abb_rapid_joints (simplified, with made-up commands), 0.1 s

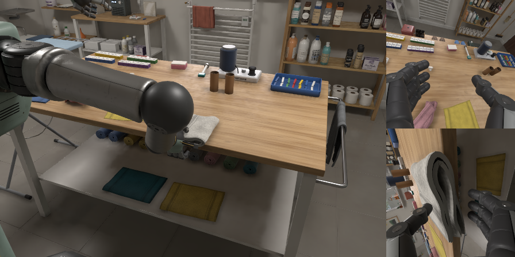R joints 87 97 -141 126 21 -27 -106, 463 -428 846, 82 2 -57, -57 0 -82, 64, tips 0 -42 145, 23 39 146, 0 39 146, -23 39 147. L joints 137 24 -124 96 -42 -8 -105, 738 77 1246, 81 -20 -55, -10 -97 20, 76, tips 0 48 145, 23 -46 147, 0 -46 147, -23 -46 147. Torso joints 720. Camera -398 -818 1466, 80 32 -51, 37 -93 -1
T_ROB_R: MoveAbsJ [87.3,97.1,-141.1,125.5,20.8,-26.8,-106.0], v10, fine, tool0;
T_ROB_R: g_MoveTo 63.7;
T_ROB_R: Set_thumb [0.0,-42.2,145.0];
T_ROB_R: Set_index [23.0,38.8,146.3];
T_ROB_R: Set_middle [0.0,39.2,146.4];
T_ROB_R: Set_ring [-23.0,38.9,146.6];
T_ROB_L: MoveAbsJ [137.1,24.3,-124.4,96.4,-42.0,-8.2,-105.1], v10, fine, tool0;
T_ROB_L: g_MoveTo 75.7;
T_ROB_L: Set_thumb [0.0,47.8,145.1];
T_ROB_L: Set_index [23.0,-45.7,146.6];
T_ROB_L: Set_middle [0.0,-45.6,146.8];
T_ROB_L: Set_ring [-23.0,-45.7,146.8];
Set_torso [720.5];

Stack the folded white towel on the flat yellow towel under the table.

T_ROB_R: MoveAbsJ [86.3,94.5,-141.3,124.2,24.3,-27.2,-105.7], v150, fine, tool0;
T_ROB_R: g_MoveTo 54.9;
T_ROB_R: Set_thumb [0.0,-37.3,145.1];
T_ROB_R: Set_index [23.0,33.8,146.3];
T_ROB_R: Set_middle [0.0,34.2,146.4];
T_ROB_R: Set_ring [-23.0,33.9,146.6];
T_ROB_L: MoveAbsJ [137.2,24.4,-124.4,96.6,-42.0,-8.3,-105.0], v10, fine, tool0;
T_ROB_L: g_MoveTo 75.5;
T_ROB_L: Set_thumb [0.0,47.5,145.1];
T_ROB_L: Set_index [23.0,-45.2,146.6];
T_ROB_L: Set_middle [0.0,-45.4,146.8];
T_ROB_L: Set_ring [-23.0,-45.4,146.8];
